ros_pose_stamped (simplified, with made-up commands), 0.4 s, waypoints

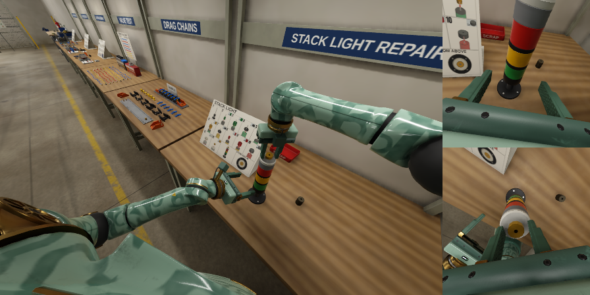R 509 21 289, 0 -1 -100, 40 -91 1, 41. L 437 79 170, 70 -57 -43, -63 -78 1, 83. Base. Camera 99 33 670, 67 29 -68, 40 -92 0
right_pose: {position: {x: 0.5090, y: 0.0207, z: 0.2895}, orientation: {x: 0.978, y: 0.207, z: -0.002, w: 0.004}}
right_gripper: {position: 0.0409}
left_pose: {position: {x: 0.4374, y: 0.0795, z: 0.1700}, orientation: {x: 0.797, y: -0.280, z: 0.504, w: 0.180}}
left_gripper: {position: 0.0834}
base: {forward: 0.0000, left: 0.0000, turn_left: 0.000}

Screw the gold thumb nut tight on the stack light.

right_pose: {position: {x: 0.5082, y: 0.0210, z: 0.2897}, orientation: {x: 0.787, y: 0.617, z: -0.002, w: 0.004}}
left_pose: {position: {x: 0.4372, y: 0.0796, z: 0.1699}, orientation: {x: 0.797, y: -0.280, z: 0.505, w: 0.181}}
